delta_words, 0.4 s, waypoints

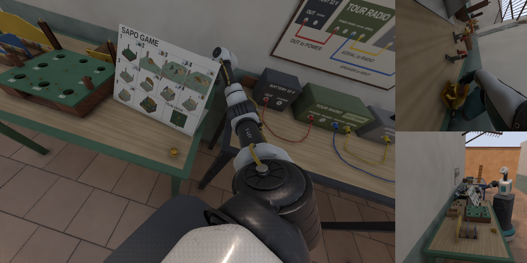R 83 451 755, -5 81 59, -98 -16 14, 67, tips 15 6 125, 24 88 126, 7 88 125, -10 40 67, -21 39 60. Base. Head -46 46. Camera 484, 13 81 57, 99 -16 0

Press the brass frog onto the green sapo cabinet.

R right 1 up 1 tipaway 0 close 5t500504500i500496500m500495500r500500500l500500500 B500500500
